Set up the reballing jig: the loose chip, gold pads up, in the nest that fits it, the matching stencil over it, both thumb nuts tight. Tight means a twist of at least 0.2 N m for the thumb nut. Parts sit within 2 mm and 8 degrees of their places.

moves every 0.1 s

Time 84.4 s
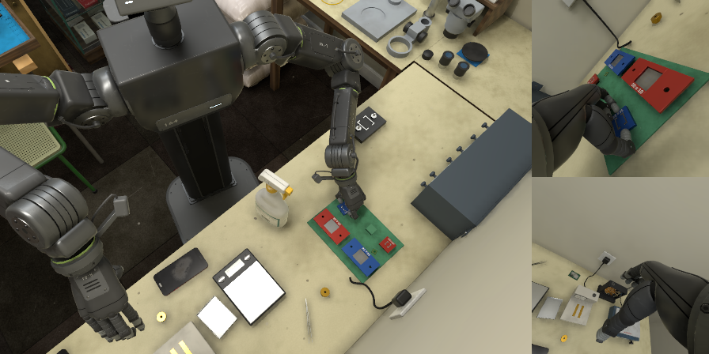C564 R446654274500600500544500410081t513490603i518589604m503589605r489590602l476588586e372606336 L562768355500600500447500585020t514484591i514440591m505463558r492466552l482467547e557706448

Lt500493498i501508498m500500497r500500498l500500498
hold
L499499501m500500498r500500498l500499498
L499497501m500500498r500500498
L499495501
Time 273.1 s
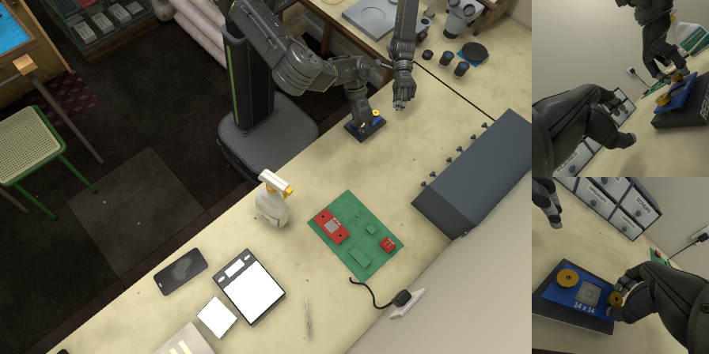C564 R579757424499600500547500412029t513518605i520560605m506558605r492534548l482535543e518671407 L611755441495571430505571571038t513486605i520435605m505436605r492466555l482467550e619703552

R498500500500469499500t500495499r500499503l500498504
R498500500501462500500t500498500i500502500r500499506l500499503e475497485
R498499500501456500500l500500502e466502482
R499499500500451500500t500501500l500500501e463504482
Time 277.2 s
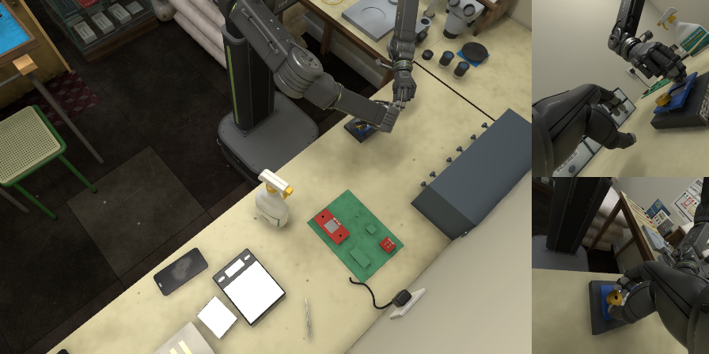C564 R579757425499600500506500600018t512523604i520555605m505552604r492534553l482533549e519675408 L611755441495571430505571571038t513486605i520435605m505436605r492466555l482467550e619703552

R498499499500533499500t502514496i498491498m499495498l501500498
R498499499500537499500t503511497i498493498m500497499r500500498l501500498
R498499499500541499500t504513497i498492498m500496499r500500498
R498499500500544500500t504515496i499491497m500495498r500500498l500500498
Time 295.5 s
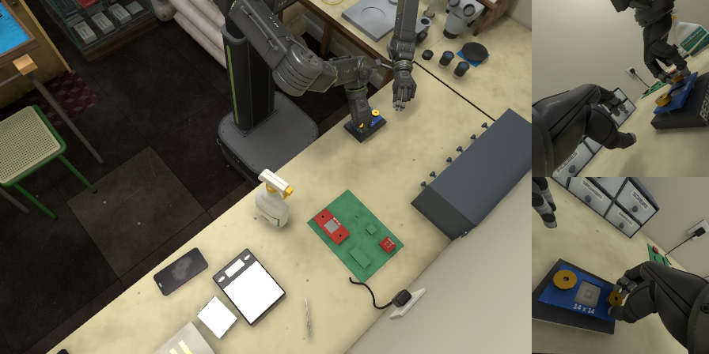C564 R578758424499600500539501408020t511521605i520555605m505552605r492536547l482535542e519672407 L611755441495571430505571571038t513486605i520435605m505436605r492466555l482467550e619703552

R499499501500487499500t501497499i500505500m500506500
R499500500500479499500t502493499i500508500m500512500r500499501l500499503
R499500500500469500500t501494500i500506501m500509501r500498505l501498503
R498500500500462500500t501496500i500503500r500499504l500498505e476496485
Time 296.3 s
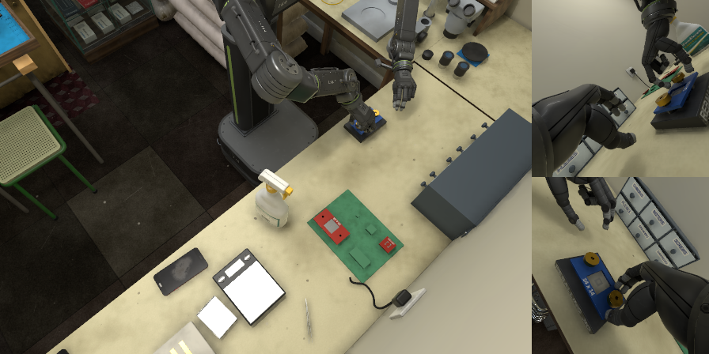C564 R579758424499600500593501463036t512515604i520563605m505563605r492534554l482533548e505670399 L611755441495571430505571571038t513486605i520435605m505436605r492466555l482467550e619703552

R500499500501441499500l500500501
R500498500501442499500l500500501
R500498499501453499500l500500502
R500497499501467499500e522482512
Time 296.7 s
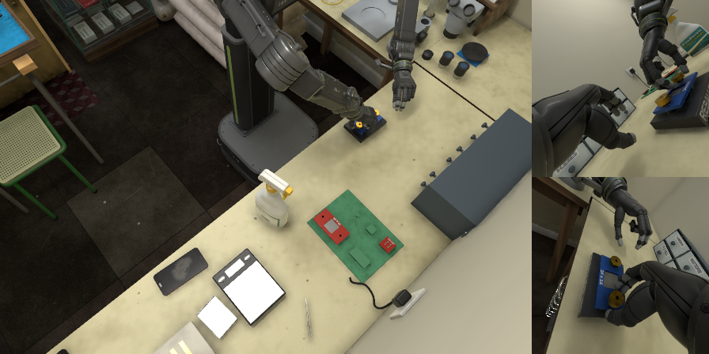C564 R579758425500600500596500528036t512515604i520564605m505563605r492534555l482533549e511658402 L611755441495571430505571571038t513486605i520435605m505436605r492466555l482467550e619702551

R499498499500477500500
R497499499500480501500
R498500500500481501500e505503503
R499500500500482500500
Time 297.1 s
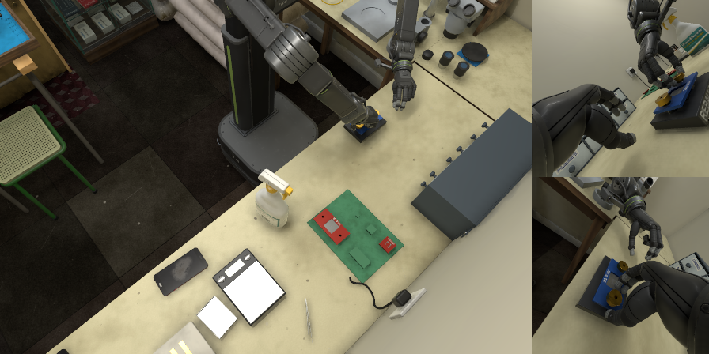C564 R579757424500600500585500553036t512515604i520564605m505563605r492534555l482533550e514656404 L611755441495571430505571571038t513486605i520435605m505436605r492466555l482467550e619703552

R500500501500477500500
R500499502500465499500e505520501
R500499502500453499500e504532502 Le500500499
R499500500500448500500e506540505
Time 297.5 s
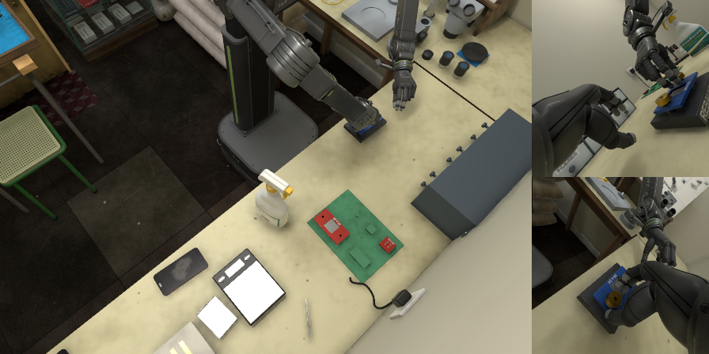C564 R580757425501600500558499581036t512515604i520564605m505563605r492534555l482533550e515662404 L611755441495571430505571571038t513486605i520435605m505436605r492466555l482467550e619703552

R498500499500449501500e511542510
R498500500500453501500e515539515
R498500501500457500500e518532518
R498499501500463500500
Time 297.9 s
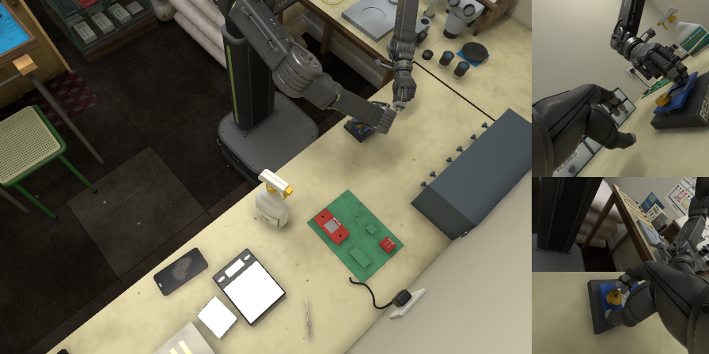C564 R579757425500600501503499600036t512515604i520564605m505563605r492534555l482533550e520675408 L611755441495571430505571571038t513486605i520435605m505436605r492466555l482467550e619703552

R498499501500471500500
R499499501500483500500
hold
hold
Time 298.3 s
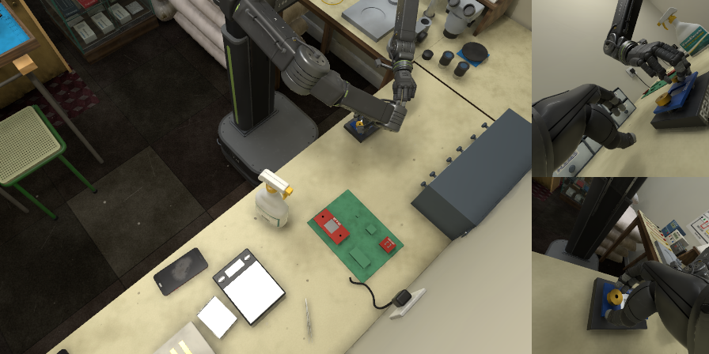C564 R579757425500600501477499597036t512515604i520564605m505563605r492534555l482533550e524678412 L611755441495571430505571571038t513486605i520435605m505436605r492466555l482467550e619703552

hold
hold
hold
Rt500504500i500496500m501495500
R499500500499501500500t500505500i500495500
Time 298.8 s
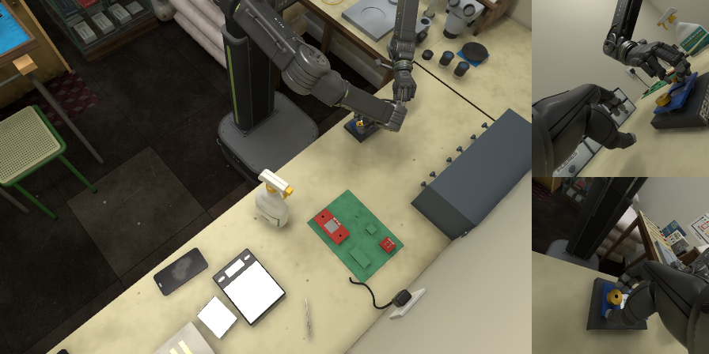C564 R579757425500600501477499597033t512516604i520562605m505561605r492534555l482533550e524678412 L611755441495571430505571571038t513486605i520435605m505436605r492466555l482467550e619703552

R498500500499502500500m500495500
R498500500500502500500t500504500i500495500m500494500
R498499500500503500500t500503500i500495500m500495500
R499499500500504500500t500503500m500494500
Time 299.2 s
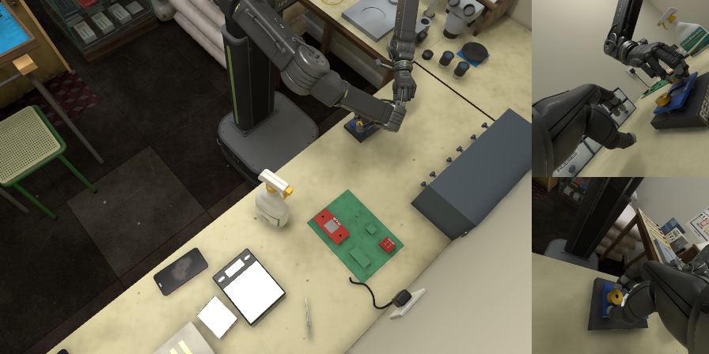C564 R579758425500600500480500598023t513521604i520557605m506555606r492534555l482533550e524677412 L611755441495571430505571571038t513486605i520435605m505436605r492466555l482467550e619703552

R499499500500505500500t500503500i499500500m500499499
R499499500500506500500t500504500i499501500m500500499
R499499499500511499500t500504500
R499499499500518500500t500504500
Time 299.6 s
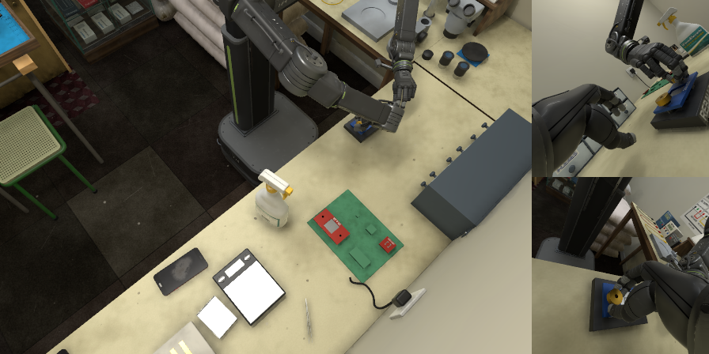C564 R579758425500600500490500600021t512524604i520559606m506556605r492534555l482533550e522677411 L611755441495571430505571571038t513486605i520435605m505436605r492466555l482467550e619703552

R498499499500524500500t500503499i500496499m500497499
R498499500500529500500t501508498i499492498m499493498r500501498l500500498
R498499500500534499500t503515495i499488497m499490497r500500497l501500498
R498499500500538499500t503516495
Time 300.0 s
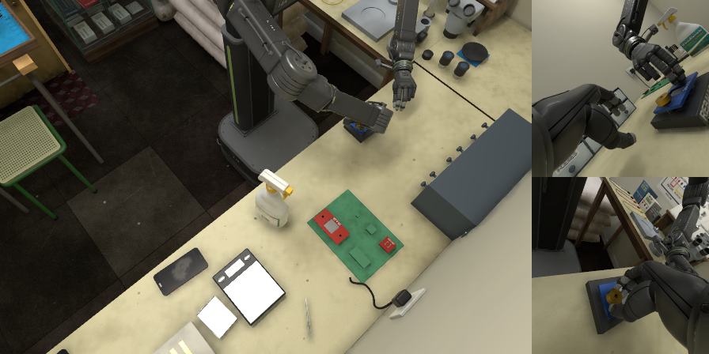C564 R579758425500600500526500597016t511525604i520557605m505551604r492534553l482533548e516674405 L611755441495571430505571571038t513486605i520435605m505436605r492466555l482467550e619703552

R498499500500541499500t504516495i499489497m500494498r500500498l501500498
R497499501500543500500t504516495i498489497r500500498
R497499501501546500500i498489497m500497499r500500498l500500498
R497499502501546500500t505516495r500500498l500500498
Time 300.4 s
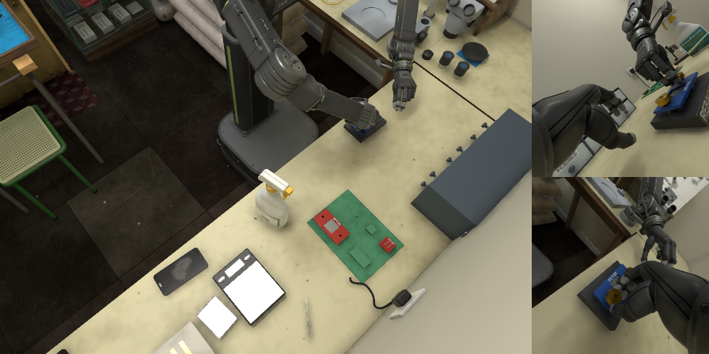C564 R579758424500600500571501571015t510525604i520556605m505550604r492534551l483533546e508668401 L611755441495571430505571571038t513486605i520435605m505436605r492466555l482467550e619703552

R497499502501539499500
R498499502500529499500t507517494r500500498l500500498
R498499502500522500500
R499499503500519500500
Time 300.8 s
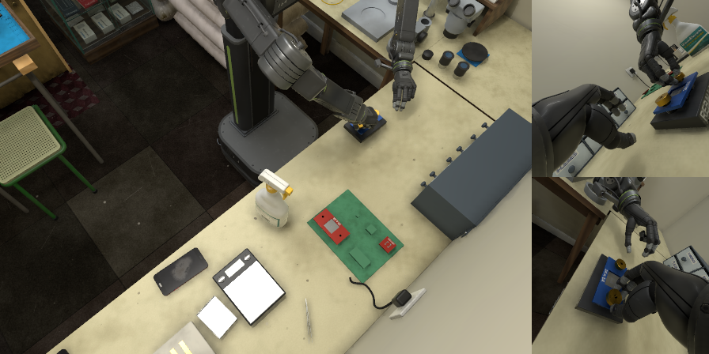C564 R579758424500600500591500541015t510526604i520556605m505550604r492534549l482533544e511659402 L611755441495571430505571571038t513486605i520435605m505436605r492466555l482467550e619703552

R499498503500519500500r499501499l500501499e510489506
R499499503500526500500
R499499502499537501500e498504499
R498500502499545501500t509518495m500499500r500501499l500501499e492516495 Le501500498
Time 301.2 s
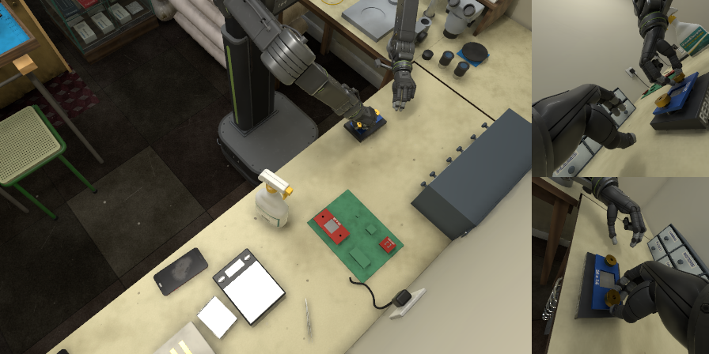C564 R579757424501600500600499507014t509525604i520553605m505548603r491534548l482534544e513656403 L611755441495571430505571571038t513486605i520435605m505436605r492466555l482467550e619703552

R498500503500548502500t509518494e486531492
R499500503500548501500r500501499e484542492
R499500503500547501500t510519494i499493498r500501499l500501500e488548497
R499500503500545501500
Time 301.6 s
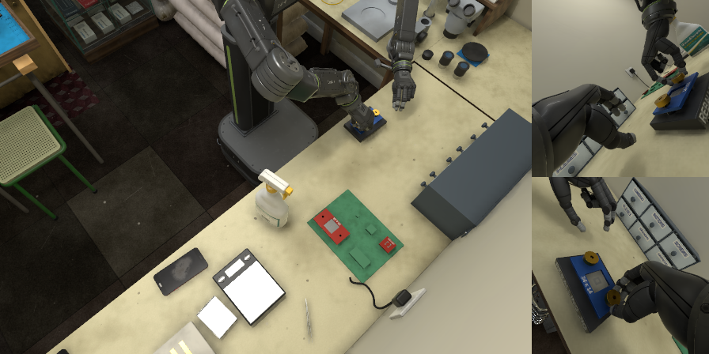C564 R578758424500600500588500452014t509525604i520553605m505548604r492536547l482535543e507668400 L611755441495571430505570571038t513486605i520435605m505436605r492466555l482467550e619703552

R500500503500543501500
R501501503499540500500t511518494e520518512
R502500503499536500500i498492498e525509514
R503500503499532500500e528499515
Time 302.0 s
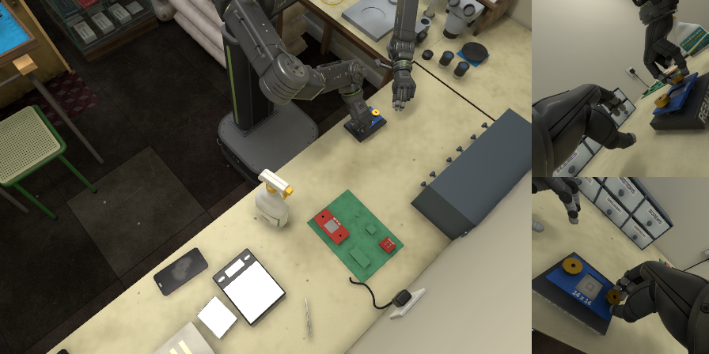C564 R578758424499600500557501418014t510525604i519554605m505548604r492536547l482535543e511675403 L611755441495571430505571571038t513486605i520435605m505436605r492466555l482467550e619703552

R503500502500528500500e529492516
R503500501500520500500e523490513
R503500501499511500500
Rt512519493m500501500
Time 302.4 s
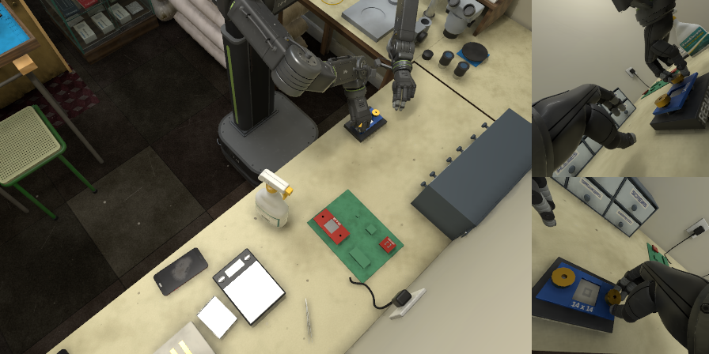C564 R578758424499600500537500407014t510525604i519554605m505548604r492536547l482535543e519673407 L611755441495571430505571571038t513486605i520435605m505436605r492466555l482467550e619703552

hold
hold
R504500501t508513496i500494498
R505500502500499500500t502504499i500498499
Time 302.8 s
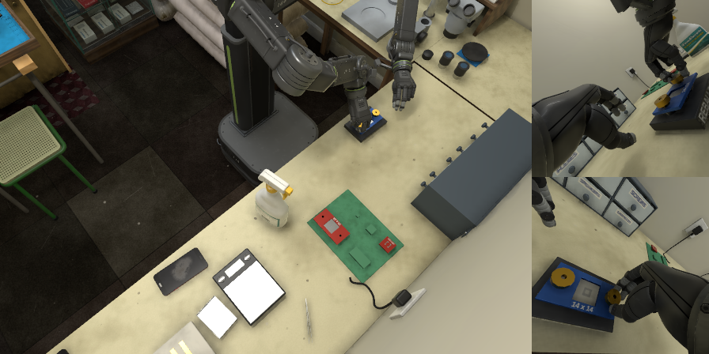C564 R578758424499600499537500407015t511524604i519554605m505549604r492536547l482535543e519673408 L611755441495571430505571571038t513486605i520435605m505436605r492466555l482467550e619703552

R505500502501498500500t499499500i500501500
R505500503501497500500t500499500m500501500
R503499503500497499500t502499500i500502500m500502500
R502499503500495499500t503499500i500503500m500503500
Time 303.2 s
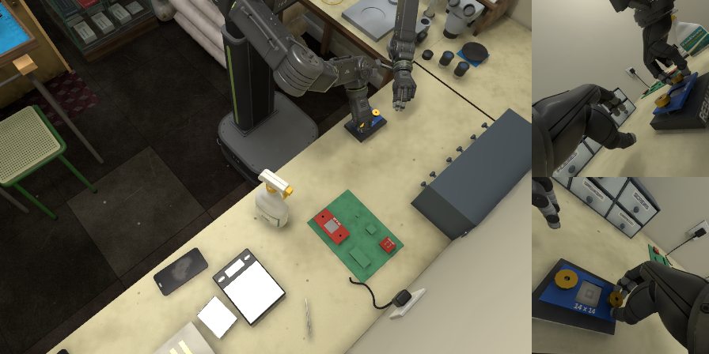C564 R579758424499600500539500408020t507521604i519556605m504552604r492536547l482535543e520673408 L611755441495571430505571571038t513486605i520435605m505436605r492466555l482467550e619703552

R501499502500487499500t504495500i500506500m500509500r500500501l500500501
R501499501500478500500t505493500i500508500m501513500r500499503l500498502e492490493
R500499501500469500500t504493500i501505500m501513500l501498505
R499499501500462500500t502497500m501506501r500498505l500499503e476495485
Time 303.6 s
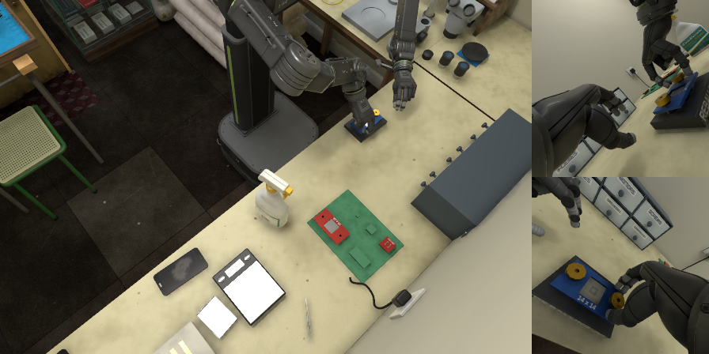C564 R580758425499600500563500422037t513514604i519563605m505565604r492535550l482533546e517670406 L611755441495571430505571571038t513486605i520435605m505436605r492466555l482467550e619703552

R499499500501456500500m500501501r500500504l500500502e466503482
R498499500501451500500m500498501r500500503l500500501e463505482
R499499499501446499500r500500503l500500501
R499500500500443499500r500500502l500500501e488480493
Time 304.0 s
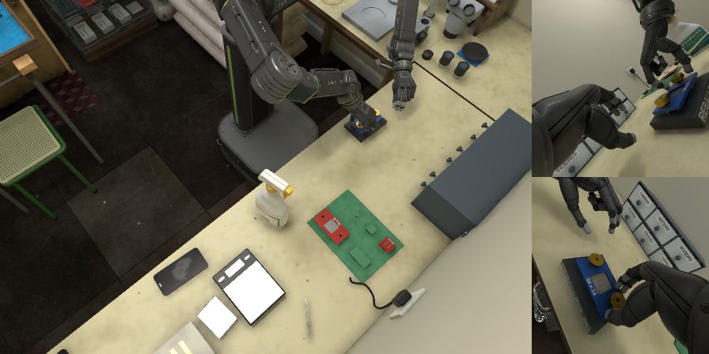C564 R580758425499600500596501471036t513514604i520563605m505564605r492534554l482533548e506670400 L611755441495571430505571571038t513486605i520435605m505436605r492466555l482467550e619703552

R500499500500442499500l500500501
R499499501501443499500r500500501l501499502
R500498500501452499500
R500497499501462499500e525479514
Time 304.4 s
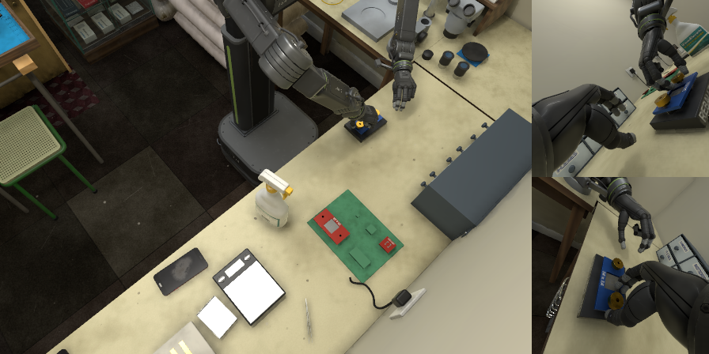C564 R580758426500600500594500533036t513514604i520563605m505564605r492534555l482533550e511659402 L611755441495571430505571571038t513486605i520435605m505436605r492466555l482467550e619702551

R499497499501470500500
R497500500500473501500e510501506
R497500500500470501500
R499500501500461500500e507518503
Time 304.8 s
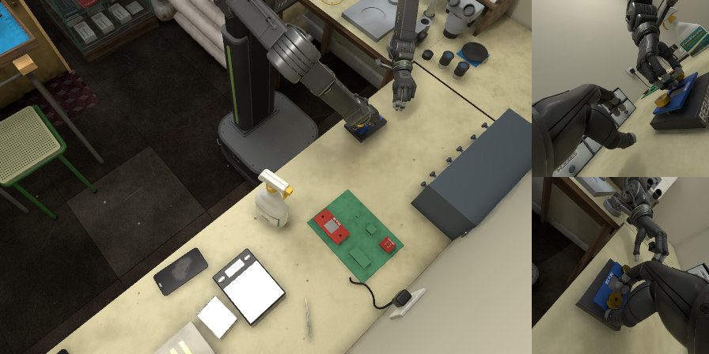C564 R580758426500600500576500565036t513514604i520563605m505564605r492534555l482533550e516657405 L611755441495571430505571571038t513486605i520435605m505436605r492466555l482467550e619703552

R499499501500455500500e505526502 Le500500499
R498500500500454500500e505532503
R497500498500459500500e506531505
R498500499500465500500e508530507
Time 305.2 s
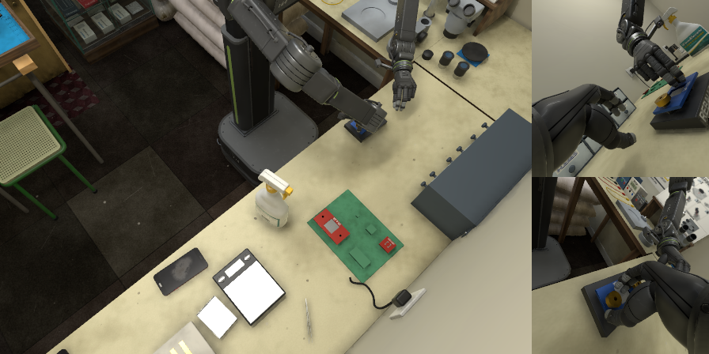C564 R580757426501600501532499595036t513514604i520563605m505564605r492534555l482533550e517666405 L611755441495571430505571571038t513486605i520435605m505436605r492466555l482467550e619703552

R498499499500474501500
R499500500499485501500e505515506
hold
hold
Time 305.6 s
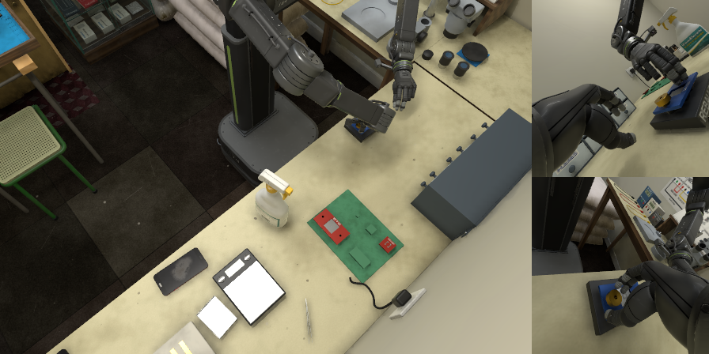C564 R580758426500600500515500599036t513514604i520563605m505564605r492534555l482533550e519672407 L611755441495571430505571571038t513486605i520435605m505436605r492466555l482467550e619703552

R498499501
hold
hold
Rt500505500i500495500m500495500
R498500500500501500500
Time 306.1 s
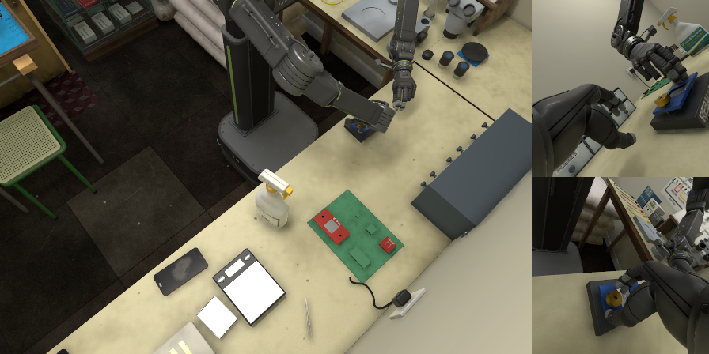C564 R579757426500600500515500599036t513514604i520563605m505564605r492534555l482533550e519671407 L611755441495571430505571571038t513486605i520435605m505436605r492466555l482467550e619702552

R498500500500502500500m500495500e496505498
R498500500500503499500t500503500i500495500m500494500
R498499501500503499500t500503500i500496500m500495500
R499498500500504500500i500495500m500494500
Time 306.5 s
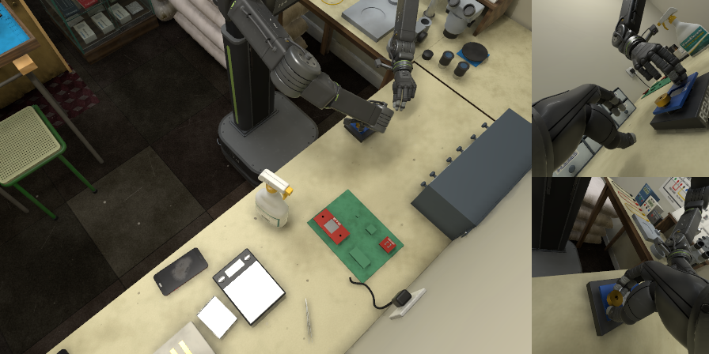C564 R579758426500600500517500598025t513519604i520557605m505557606r492534555l482533550e517672406 L611755441495571430505571571038t513486605i520435605m505436605r492466555l482467550e619703552

R498499500500505500500t500503500i500499500m500494500
R498499500500506500500t500499500m500494500
R498499500500511500500t500505499i499496499m500497498
R498499500500517500500t501511497i499493498m500495496r500500497l500500498
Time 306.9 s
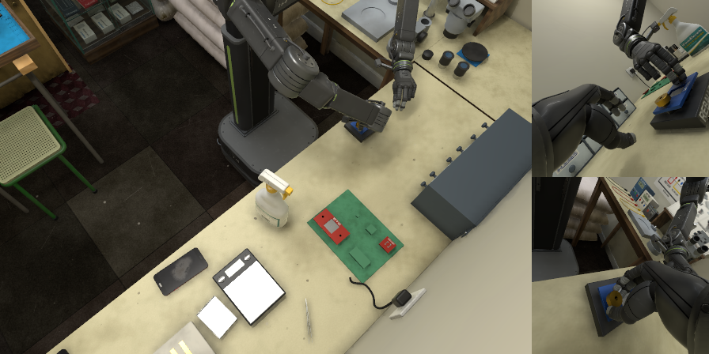C564 R579757426500600500525500597021t513520604i520556605m505553606r492534555l482533550e516671405 L611755441495571430505571571038t513486605i520435605m505436605r492466555l482467550e619703552

R498500500500524500500t501518495i499491497m500492495
R499499500500529499500l501500498
R499499500500533499500i499491497m499492497r500500498l501500498
R498499500501537500500t504516496r500500498
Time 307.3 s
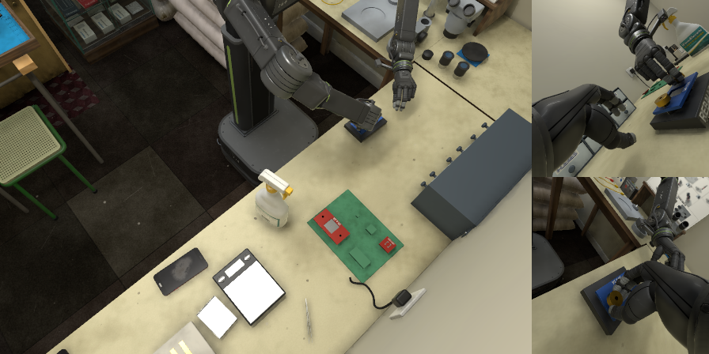C564 R579758426500600499555500584017t510523604i521554605m506552604r492534553l483533547e511668402 L611755441495571430505571571038t513486605i520435605m505436605r492466555l482467550e619703552

R498499501501540500500t505514496i498492498m499493498r500500498l500500498
R498499501500541500500t505516496i498491498r500500498l500500498
R498499501500534500500r500500498
R498499501500527500500t506516495r500500498l500501498
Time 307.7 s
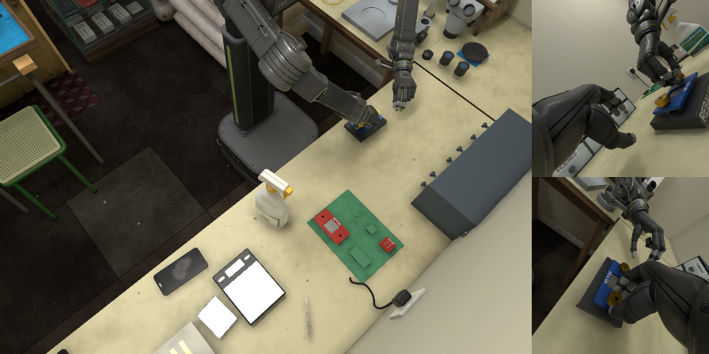C564 R579758425500600500587500550017t511523604i520554605m505551605r492534550l483533545e511659402 L611755441495571430505571571038t513486605i520435605m505436605r492466555l482467550e619703552

R499499502500521500500r500500498
R499498502500519499500e506492504
R499499502500518500500e503497502
R498499501499526501500t506517495m500495498r500501499l500501499
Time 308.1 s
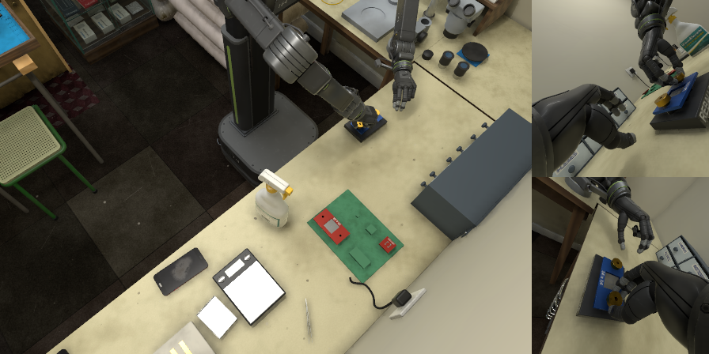C564 R580757425501600501596499527017t511522604i520553605m505551605r492534548l482534544e513655403 L611755441495571430505571571038t513486605i520435605m505436605r492466555l482467550e619703552

R498500502499536501500e499506499
R498500502500543500500e492519494
R498500502500546500500e484535490
R498500502500546501500i498491497r499501499l500501500e484544492
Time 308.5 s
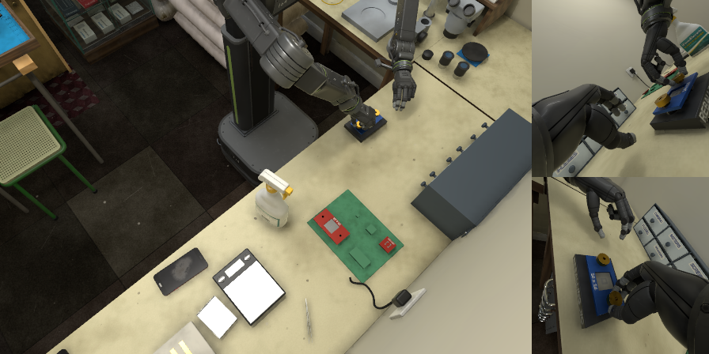C564 R579758425501600500598499480017t511522604i520553605m504550605r492535548l482534543e511660402 L611755441495571430505571571038t513486605i520435605m505436605r492466555l482467550e619703552

R498500502500545501500
R499500502500543501500
R500500503500541500500
R500499503500538500500e521514513
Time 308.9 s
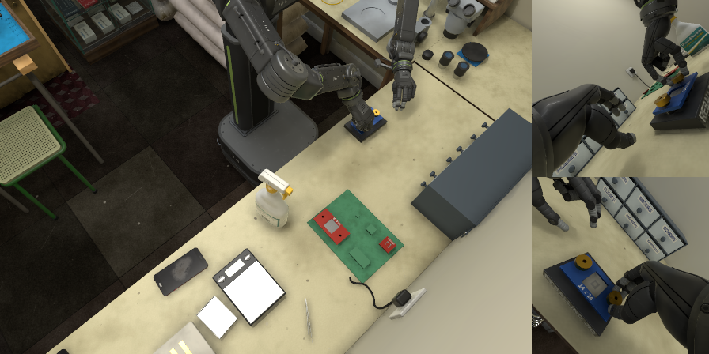C564 R579758424499600500578501438017t512523604i520553605m504550605r491536547l482535543e510672402 L611755441495571430505571571038t513486605i520435605m505436605r492466555l482467550e619703552

R501500502500535500500
R501500502499530500500e523504514
R501500502499526500500e522500514
R501500502500517500500
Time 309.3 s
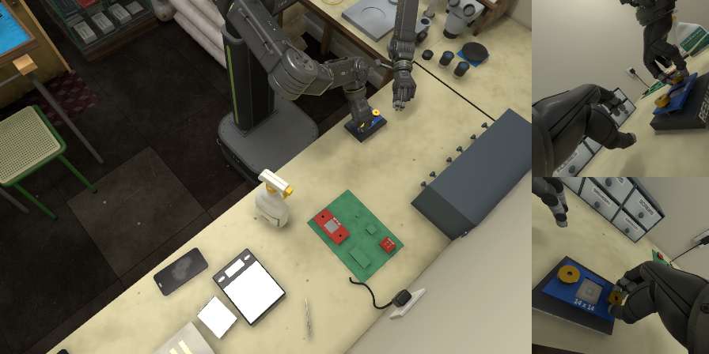C564 R579758424500600500544500410017t512523604i520553605m504550605r491536547l482535543e517674406 L611755441495571430505571571038t513486605i520435605m505436605r492466555l482467550e619703552

R501500502500509500500
Rm501496499r500501500
hold
hold
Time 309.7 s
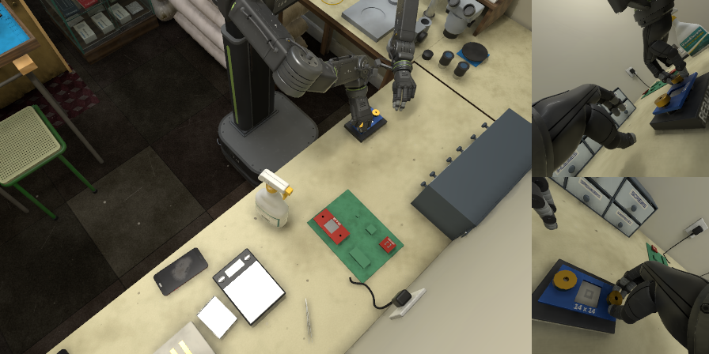C564 R579758425499600500536500407017t512523604i520553605m505551605r491536547l482535543e519674408 L611755441495571430505571571038t513486605i520435605m505436605r492466555l482467550e619703552

Rt504514496i499492497
R502500502501498500500t502506499i499496499m500498499
Rt500499500i500501500m499500500
R501501502500497500500t500499500m500501500
R501501502500496500500t500498500i500502500m500502500
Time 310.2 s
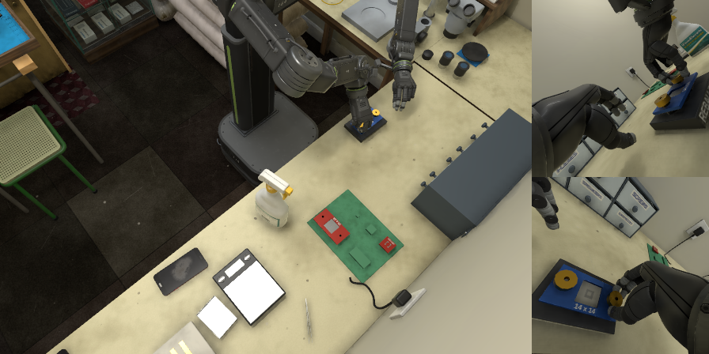C564 R579758425499600500538500407020t511521604i520555605m505552605r491536547l482535543e519674407 L611755441495571430505571571038t513486605i520435605m505436605r492466555l482467550e619703552

R501501502500494500500t501498500i500502500m500503500
R500500502501487499500t501496500i500505500m500505500e496493496
R499499501501478499500t501493500i500508500m500512499r500500501l500500502
R499498501500469500500t500495500m501512499r500497503l500498504
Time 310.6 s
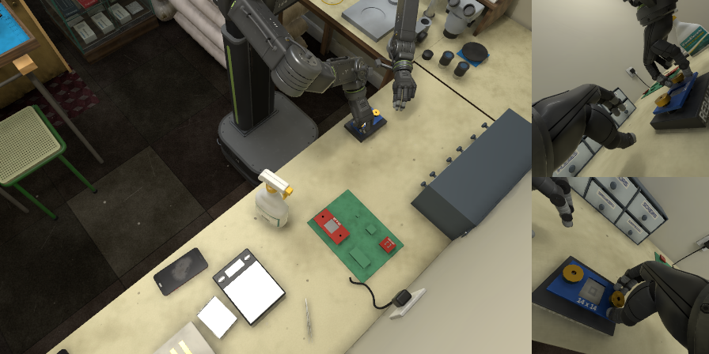C564 R579758425500600500554500416032t512516604i520561606m505561605r491536548l482535544e518672406 L611755441495571430505571571038t513486605i520435605m505436605r492466555l482467550e619703552

R499498500500462500500t500498501m500508500r500498506l501497504e476494485
R498499499500456500500i500501500m500501500r500499504l501498504e467501482
R498499499501451500500t500501500r500500502l500500503e464501482
R498499499501447499500m500498500r500500502e468497485
